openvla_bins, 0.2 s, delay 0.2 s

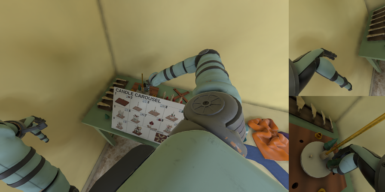R 22 -61 808, 3 62 79, -46 -69 56, 17, tips 13 24 105, 21 53 105, 5 54 105. L -410 140 392, -3 64 77, 66 59 -47, 81, tips 13 10 103, 18 -89 104, 3 -90 105. Base. Head -41 49. Camera 666, 3 -64 -77

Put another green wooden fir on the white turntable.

128 128 128 128 128 128 66 127 126 128 128 131 128 128 131 129 128 128 128 128 128 128 255 128 128 128 128 128 128 128 128 128 128 128 128 128 128
